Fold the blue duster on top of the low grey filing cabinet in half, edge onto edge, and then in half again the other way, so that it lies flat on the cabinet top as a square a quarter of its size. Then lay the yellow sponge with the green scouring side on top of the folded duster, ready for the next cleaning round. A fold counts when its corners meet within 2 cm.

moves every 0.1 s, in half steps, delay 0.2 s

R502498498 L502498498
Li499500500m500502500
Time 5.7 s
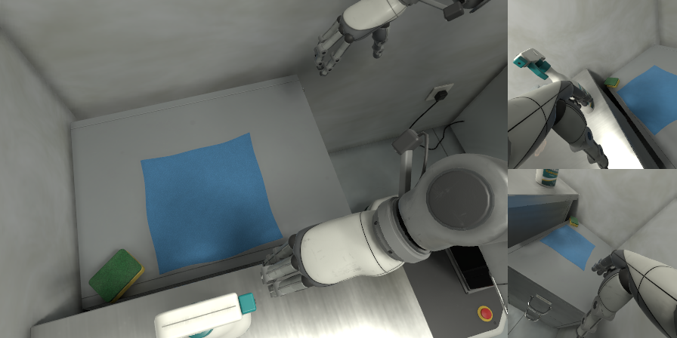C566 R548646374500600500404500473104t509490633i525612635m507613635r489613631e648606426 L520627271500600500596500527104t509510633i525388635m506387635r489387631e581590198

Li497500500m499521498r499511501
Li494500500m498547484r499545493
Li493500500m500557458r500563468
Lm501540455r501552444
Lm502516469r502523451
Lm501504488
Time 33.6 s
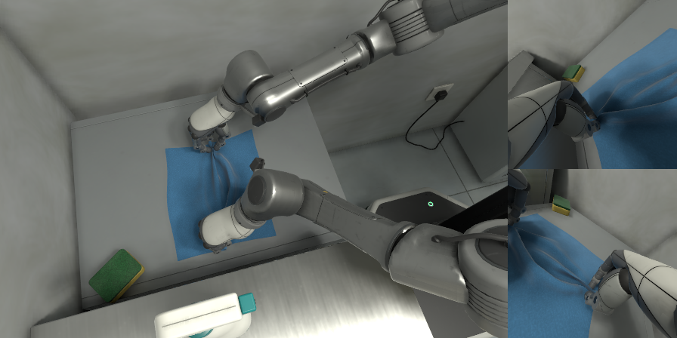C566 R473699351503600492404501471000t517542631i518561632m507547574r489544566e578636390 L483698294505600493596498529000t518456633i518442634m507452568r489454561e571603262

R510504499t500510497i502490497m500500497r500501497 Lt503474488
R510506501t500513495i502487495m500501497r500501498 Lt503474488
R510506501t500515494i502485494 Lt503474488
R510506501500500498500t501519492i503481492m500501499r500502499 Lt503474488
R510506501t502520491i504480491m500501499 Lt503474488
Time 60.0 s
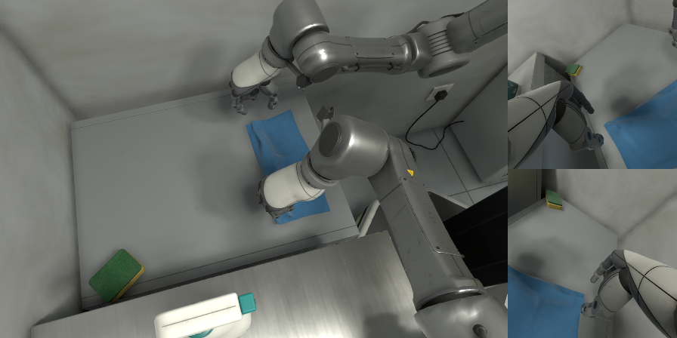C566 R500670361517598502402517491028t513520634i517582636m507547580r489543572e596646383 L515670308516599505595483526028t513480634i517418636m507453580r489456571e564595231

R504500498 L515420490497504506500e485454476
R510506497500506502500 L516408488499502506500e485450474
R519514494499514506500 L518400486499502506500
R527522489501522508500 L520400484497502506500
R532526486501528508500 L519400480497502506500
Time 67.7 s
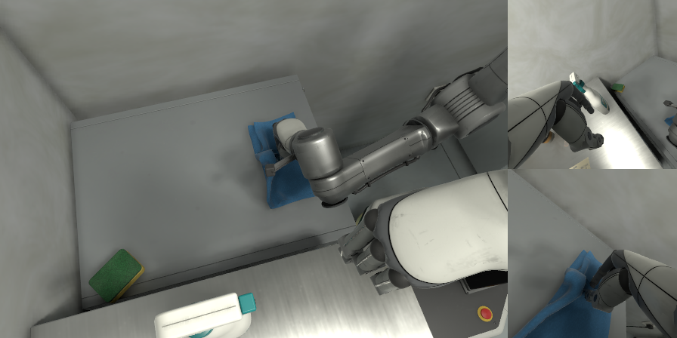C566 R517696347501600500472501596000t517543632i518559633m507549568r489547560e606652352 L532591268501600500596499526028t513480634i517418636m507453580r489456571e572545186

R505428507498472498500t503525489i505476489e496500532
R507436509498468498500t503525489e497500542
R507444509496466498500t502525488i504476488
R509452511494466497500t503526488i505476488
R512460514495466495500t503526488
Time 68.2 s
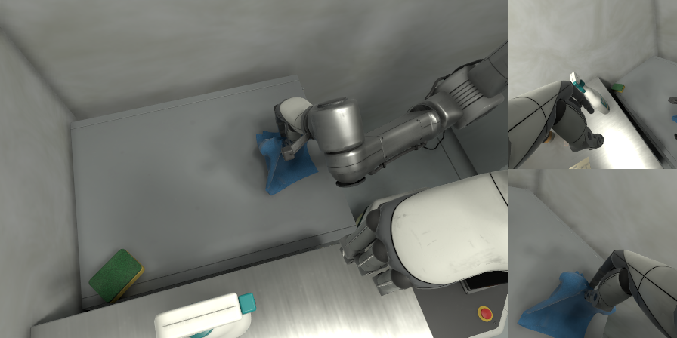C566 R518678348501600499452501588000t517542633i518559634m507549568r489547560e607652359 L532591267501600500596499526028t513480634i517418636m507453580r489456571e572545186

R516468514497464496500t503526488
R518476516497464494500t503526488
R522482519495466493500t503526488
R524486519495466493500t503526488e516492552
R524488519495466493500t503526488
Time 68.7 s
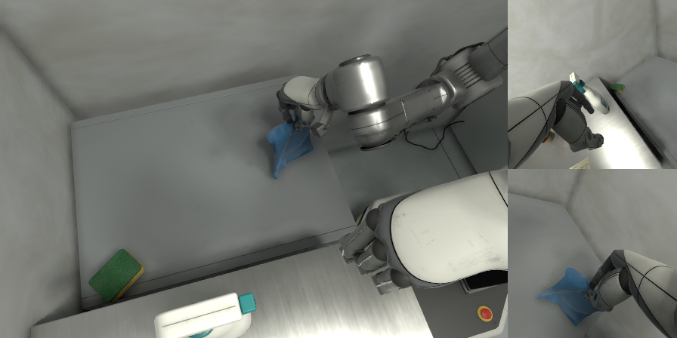C566 R521668351506600496426507567000t517543633i518559634m507549568r489547560e610652370 L532591268501600500596499526028t513480634i517418636m507453580r489456571e572545186

R524488519495466493500t503526488i505475488
R524488519497466494500t503526488
R524488519497466494500t503526488
R526490519495466491500t503526488
R528490519495466491500t503527488
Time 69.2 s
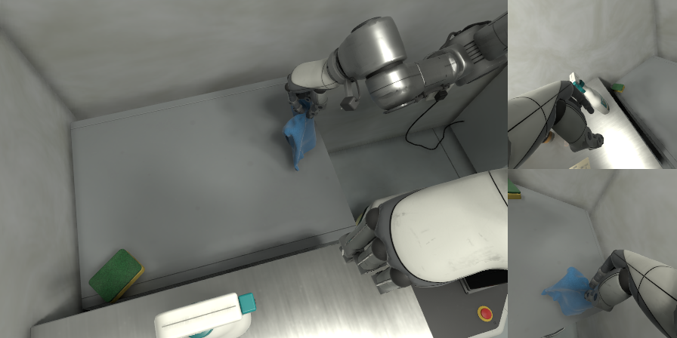C566 R527665356514599495409514540000t517543633i518559634m507549568r489547560e615649384 L532591268501600500596499526028t513480634i517418636m507453580r489456571e572545186

R532492522497466490500t503527488
R535494524497468488500t503527488
R537500525500468486500t503527488i505474487
R539502525500468484500t503527488
R541502525500468484500t503527487
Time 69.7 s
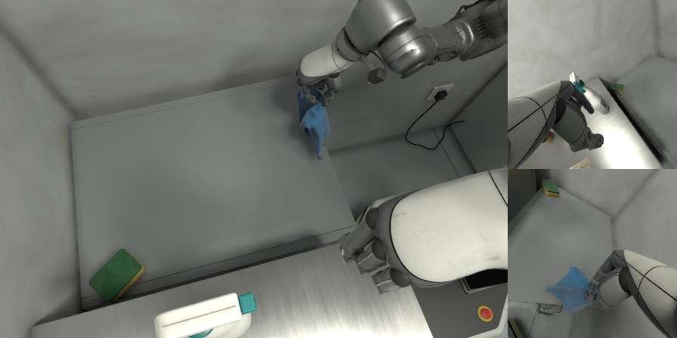C566 R536663362524597499403524508000t517543633i518559634m507549568r489547560e619645397 L532591268501600500596499526028t513480634i517418636m507453580r489456571e572545186

R541500525500468484500t503527487
R538502523500472486500t503527487
R528500517499480490500t503527487
R519500510501488492500t503527487
Rt503527487
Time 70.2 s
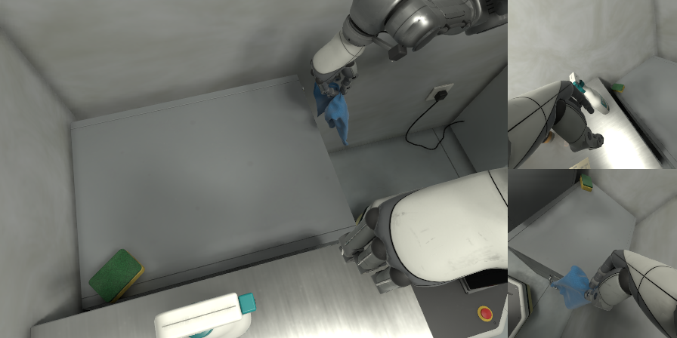C566 R546664370537593508409537480000t517543633i518559634m507549568r489547560e623638408 L532591268501600500596499526028t513480634i517418636m507453580r489456571e572545186

Rt503527487
Rt503527487
Rt503527487
Rt503527487
Rt503527487
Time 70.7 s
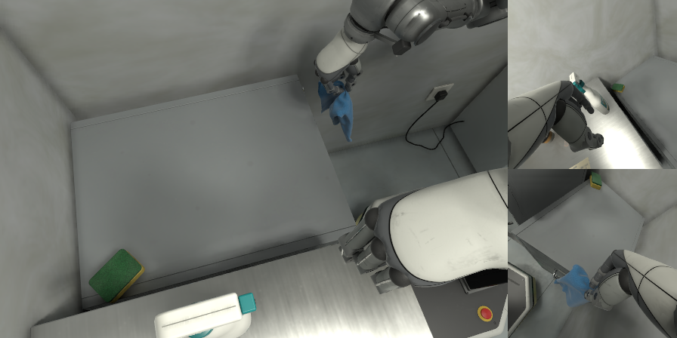C566 R549664371539591511412541476000t517543633i518559634m507549568r489547560e624637410 L532591268501600500596499526028t513480634i517418636m507453580r489456571e572545186

R502498496t503527487
Rt503527487
Rt503527487
Rt503527487
Rt503527487
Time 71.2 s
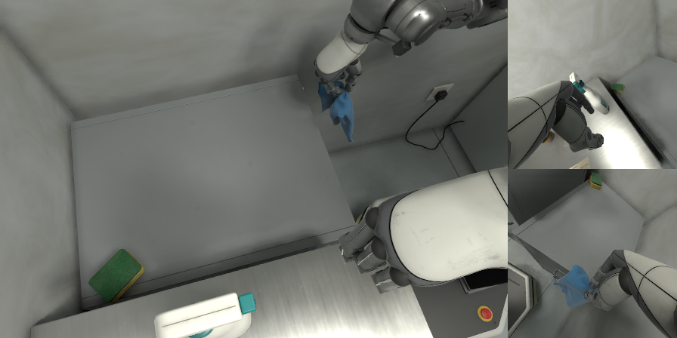C566 R549664371539591510412541476000t517543633i518559634m507549568r489547560e624637410 L532591268501600500596499526028t513480634i517418636m507453580r489456571e572545186

Rt503527487
Rt503527487
Rt503527487
Rt503527487
Rt503527487
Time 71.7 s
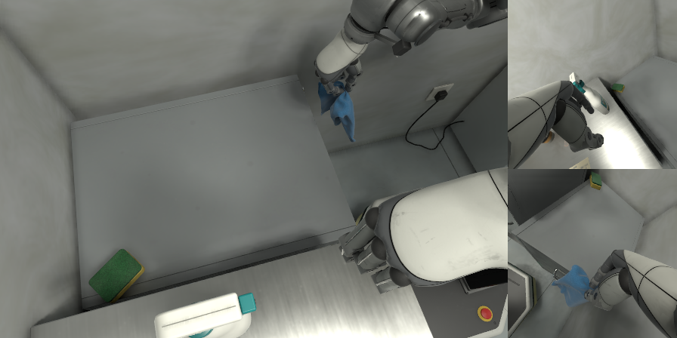C566 R549664371539591511412541476000t517543633i518559634m507549568r489547560e624637410 L532591268501600500596499526028t513480634i517418636m507453580r489456571e572545186

Rt503527487
Rt503527487
Rt503527487
Rt503527487
Rt503527487
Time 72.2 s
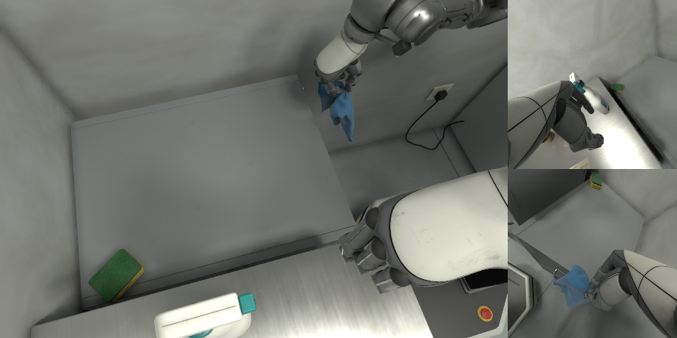C566 R549664371539591511412541476000t517543633i518559634m507549568r489547560e624637410 L532591268501600500596499526028t513480634i517418636m507453580r489456571e572545186

Rt503527487
Rt503527487
Rt503527487
Rt503527487
Rt503527487
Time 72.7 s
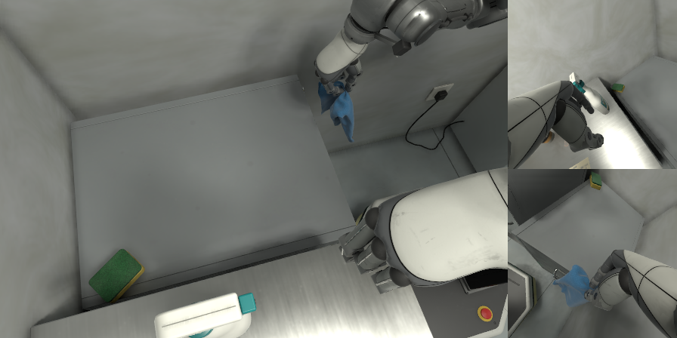C566 R549664371539591511412541476000t517543633i518559634m507549568r489547560e624637410 L532591268501600500596499526028t513480634i517418636m507453580r489456571e572545186

R504500500t503527487
R512514501t503527487
R520530502t503527487
R522542503500498502500t503527487
R518550500t503527487
R510554499t503527487
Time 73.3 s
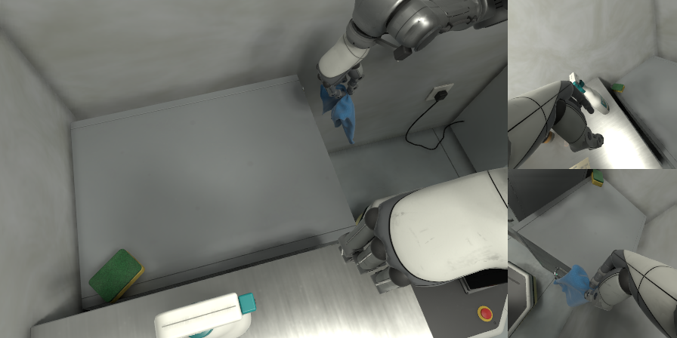C566 R551669372539591511412541476000t517543633i518559634m507549568r489547560e627637410 L532591268501600500596499526028t513480634i517418636m507453580r489456571e572545186

R502554496t503527487
R495552493t503527487
R485548492502500500500t503527487
R471538486t503527487
R458528483500500500500t503527487
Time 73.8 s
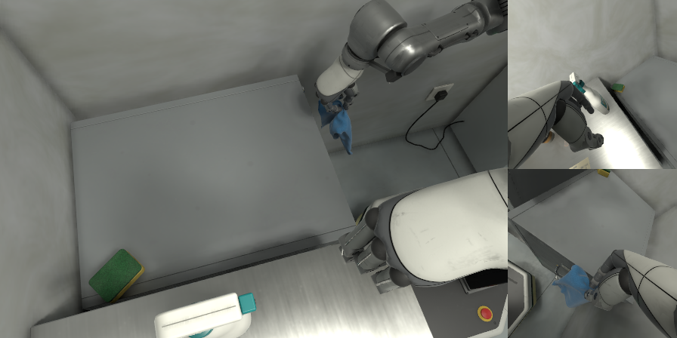C566 R551684371539591511412541475000t517543633i518559634m507549568r489547560e633638408 L532591268501600500596499526028t513480634i517418636m507453580r489456571e572545186

R452520482500500498500t503527487
R450514482t503527487
R450508482t503527487
R450504482t503527487
R450504480500500500500t503527487
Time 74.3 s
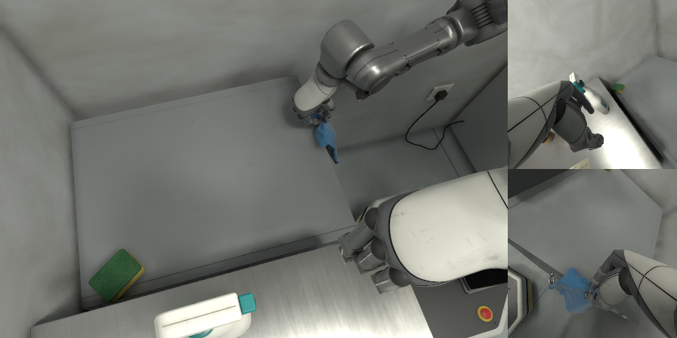C566 R539691367541590511413543475000t517543633i518559634m507549568r489547560e621642403 L532591268501600500596499526028t513480634i517418636m507453580r489456571e572545186

R448502480t503527487
R448502482t503527487
R448502484502500500500t503527487
R448502484t503527487
R448502484500500500500t503527487
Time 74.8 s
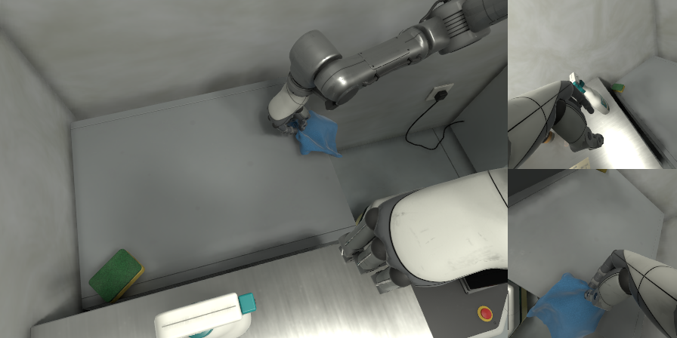C566 R525693362542590512413544475000t517543633i518559634m507549568r489547560e607643398 L532591268501600500596499526028t513480634i517418636m507453580r489456571e572545186

R448504484500500500500t503527487
R448504484500500500500t503527487
R448504484500500500500t503527487
R448504484502500500500t503527487
R448504484502500500500t503527487
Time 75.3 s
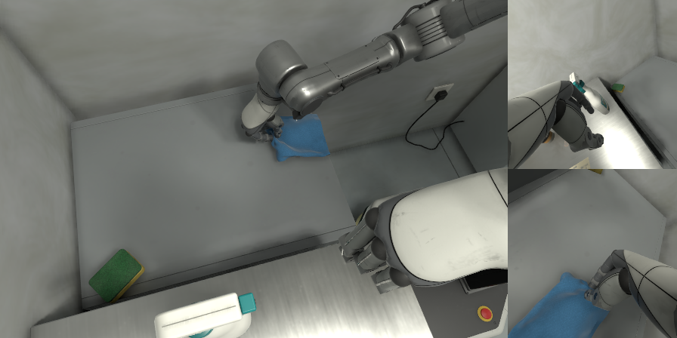C566 R510694357544589512414545476000t517543633i518559634m507549568r489547560e592641391 L532591268501600500596499526028t513480634i517418636m507453580r489456571e572545186

R449504486500500500500t503527487
R457504487500500500500t503527487
R467502488t503527487
R483500494t503527487
Rt503527487
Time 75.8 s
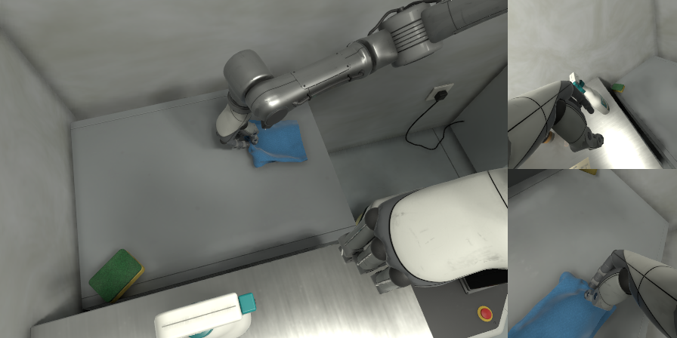C566 R497696354545588513415547476000t517543633i518559634m507549568r489547560e578638384 L532591268501600500596499526028t513480634i517418636m507453580r489456571e572545186

R502496500500500500500t503527487
Rt503527487
Rt503527487
Rt503527487 L502502500500500502500
Rt503527487 L505512513
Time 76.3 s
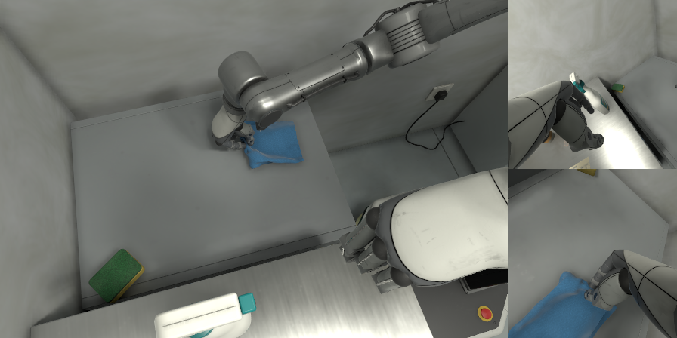C566 R494696353545588513415547476000t517543633i518559634m507549568r489547560e575637383 L532591268501600500596499526028t513480634i517418636m507453580r489456571e572545186

Rt503527487 L509524529500502504500
Rt503527487 L513538546500502504500
Rt503527487 L515550560499502506500e467528556
Rt503527487 L516558568499504506500e466508564
Rt503527487 L515560572499504506500e465514570
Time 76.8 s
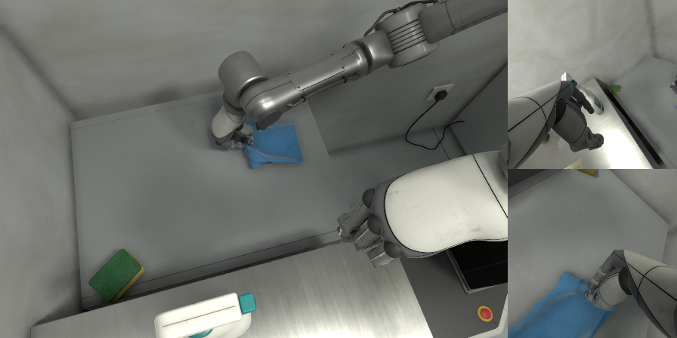C566 R494696353545588513415547476000t517543633i518559634m507549568r489547560e575637383 L533598275498600500597502525028t513480634i517418636m507453580r489456571e568549192

Rt503527487e497494496 L517560573499504508500e469534575
Rt503527487 L518562571499504508500e473544577
Rt503527487 L518566567499506508500
Rt503527487 L520566565499506510500
Rt503527487 L523572559499506512500
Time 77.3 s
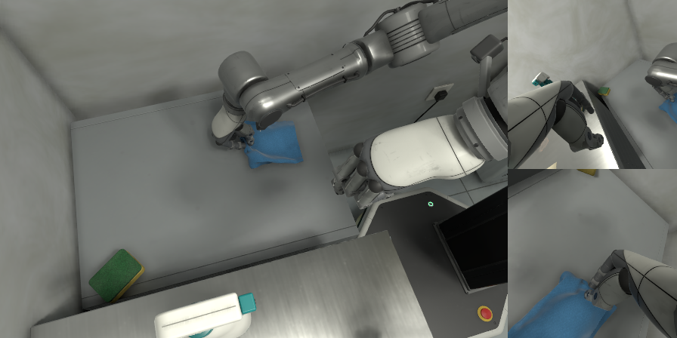C566 R494696353545588513415547476000t517543633i518559634m507549568r489547560e575637383 L536615295492600498597509522028t513480634i517418636m507453580r489456571e559555212

Rt503527487 L526576553500506514500e496554568
Rt503527487 L526578549500506518500e500554566
Rt503527487 L529582546498506518500e504558565
Rt503527487 L529582544498506518500e510560568
Rt503527487 L527582544500506518500e514558566
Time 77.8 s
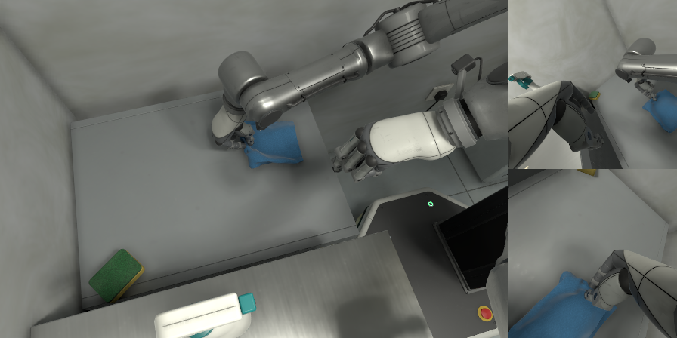C566 R494696353545588513415547476000t517543633i518559634m507549568r489547560e575637383 L542636311479598496596522516028t513480634i517418636m507453580r489456571e556570232

Rt503527487 L527582544500508518500e526576555
Rt503527487 L525584543498508518500e542606539
Rt503527487 L521584541500508518500e553618525
Rt503527487 L516588538500510518500e562616518
Rt503527487 L510590535500510520500e567608514
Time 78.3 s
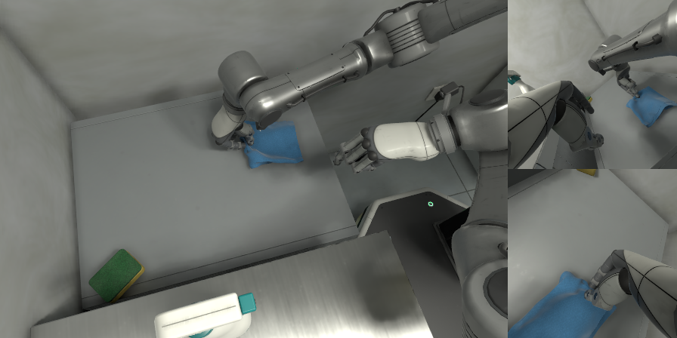C566 R494696353545588513415547476000t517543633i518559634m507549568r489547560e575637383 L547659324463593496592538509028t513480634i517418636m507453580r489456571e562591248

Rt503527487 L506588533502510520500e571598513
Rt503527487 L504584531502512518500e571584513
Rt503527487 L503576527500512516500e565570514
Rt503527487 L502558518501508512500e553554510
Rt503527487 L503540512503506508500e540538505
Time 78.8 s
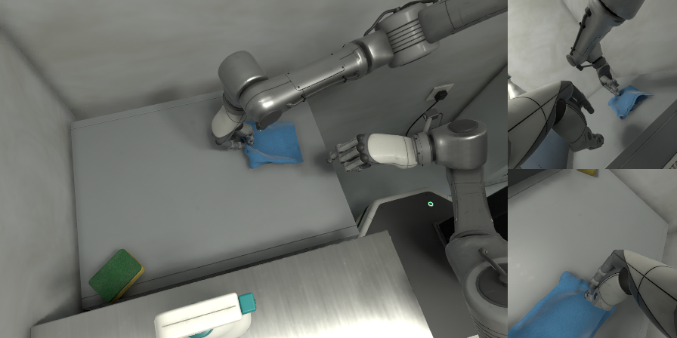C566 R494696353545588513415547476000t517543633i518559634m507549568r489547560e575637383 L548682334447585499585553501028t513480634i517418636m507453580r489456571e581619254

Rt503527487 L502520504502504504500e522518501
Rt503527487
R502498498t503527487
Rt503527487
Rt503527487
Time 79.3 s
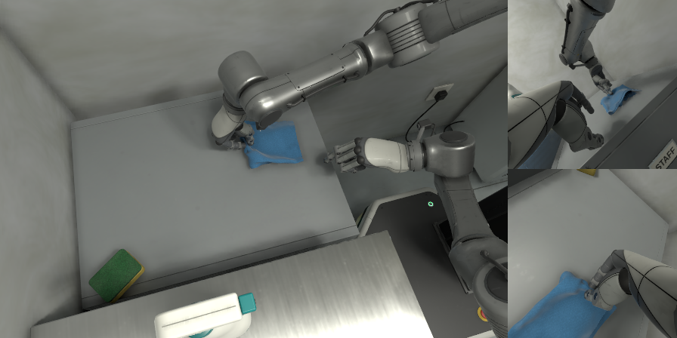C566 R494696353545588513415547476000t517543633i518559634m507549568r489547560e575637382 L549690337442582501582558498028t513480634i517418636m507453580r489456571e590627256

Rt503527487
Rt503527487 L500498496
Rt503527487
Rt503527487
Rt503527487
Rt503527487
Rt503527487 L502498498
Rt502524489i504477489m500500501r500499501 L505496489500502498500e500504484
R502496498t501512496i502487496m500499505r500498505 L511492475500506496500e499508458
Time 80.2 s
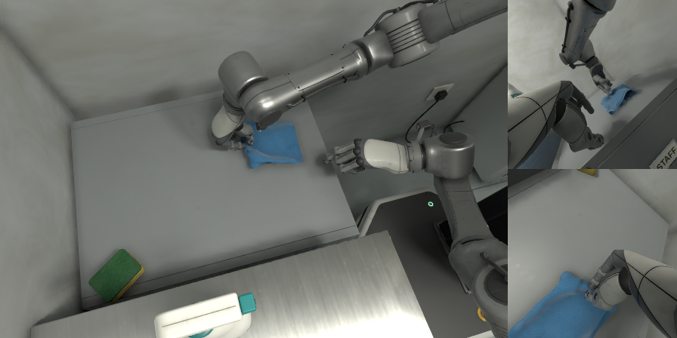C566 R494696353545588513415547476000t517543633i518559634m507549568r489547560e575637382 L548690336442582502582558498028t513480634i517418636m507453580r489456571e590627256

R502494498t499496500i499502500m500498510r500497508 L514488463500512496500e499508437
R502492498t499495501i499504501m500499506r500499506 L517486458500514496500e501506426
Rt499493501i499507501m500500503r500499506 L518484454499514494500e497500425
R502494500t499494501i499506501m499500502 L518484454499514494500e486488430
R502494500t499495500i499504500 L517486458501514494500e481480439
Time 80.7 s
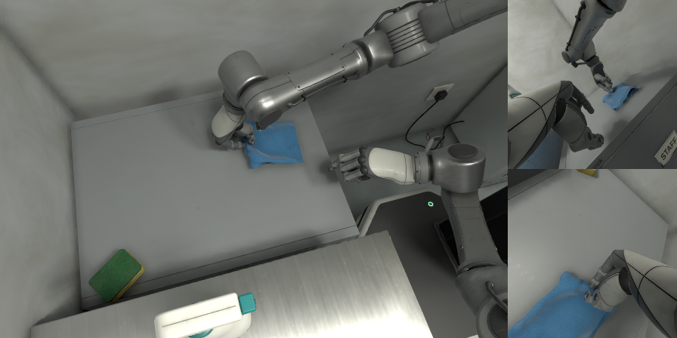C566 R494696353545588513415547476000t517541633i518560635m507547575r489544567e575637383 L550688331445583505583555493028t513480634i517418636m507453580r489456571e590629243

R502494500t499494500i499505500m500500502 L514488463501512494500
R500482498500500504500t499495500i499505500m500500503 L509492477500508496500
R498466498499500512500m500500502 L505496491
R504452498496500520500
R514444502493502525500i500501500
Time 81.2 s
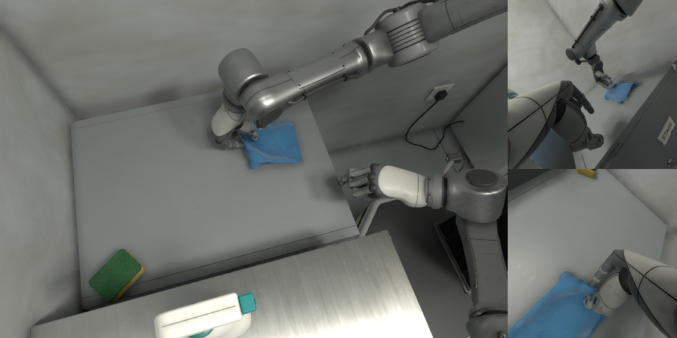C566 R494694353544589512414546476011t515531634i516569635m507547579r489543571e576637383 L555685320451587511585550482028t513480634i517418636m507453580r489456571e587625228

R526450505490502529500i500501500 L502498498
R539468507490500531500
R551480510492500533500
R557484513492502533500
R559486513490502533500
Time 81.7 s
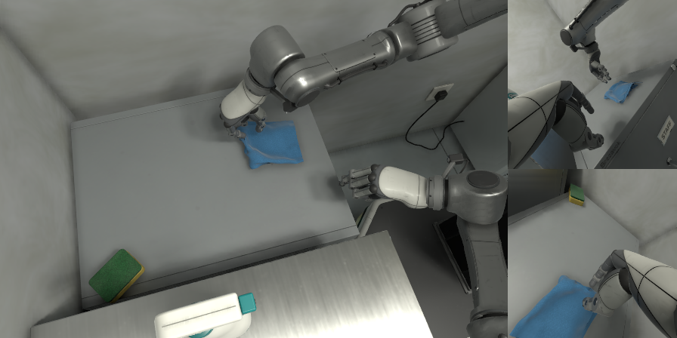C566 R498682354521598506406522474013t515530634i516571635m507547580r489543571e590641391 L555684320451587511585550482028t513480634i517418636m507453580r489456571e587625228

R557486511490500533500
R557488511492500533500
R557490511492502533500
R557494513490502533500
R557502513490500533500
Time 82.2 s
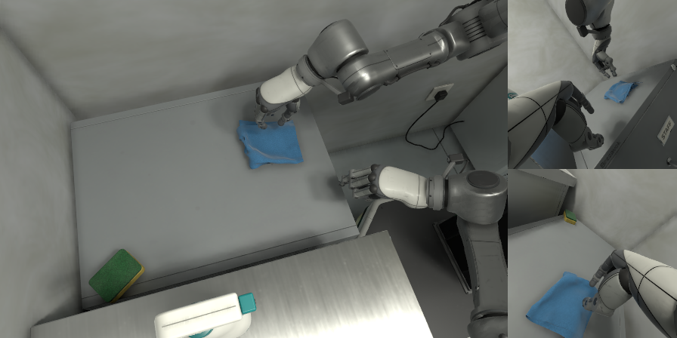C566 R511678357490599498404490475013t515530634i516571635m507547580r489543571e621645396 L555684320451587511585550482028t513480634i517418636m507453580r489456571e587625228

R555514513492500535500
R553524510492502535500
R553532510492502535500
R553534510492502535500
R553534510492502533500
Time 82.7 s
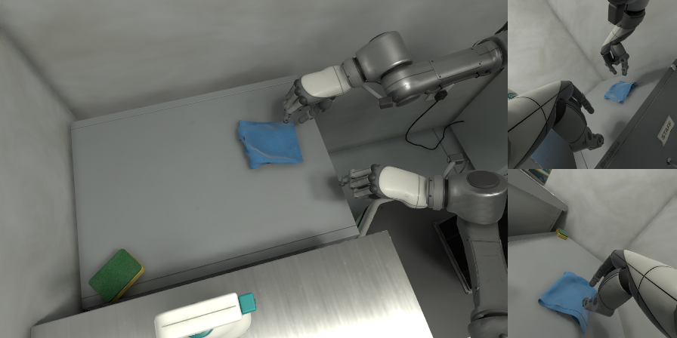C566 R524680360460591490412459478013t515530634i516571635m507547580r489543571e651644390 L555684320451587511585550482028t513480634i517418636m507453580r489456571e586625228

R553534512492500533500
R545530511495500528500
R533522508495502522500
R520512502496502514500
R510506499
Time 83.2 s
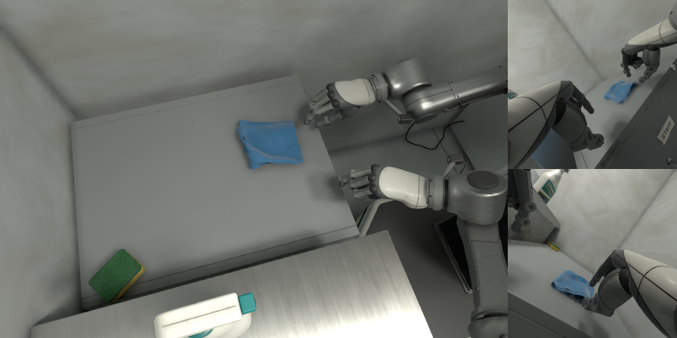C566 R536687363435574485428433482013t515530634i516571635m507547580r489543571e668640380 L555684320451587511585550482028t513480634i517418636m507453580r489456571e586625228

hold
hold
R500498498
R493504495
R483512492500498498500
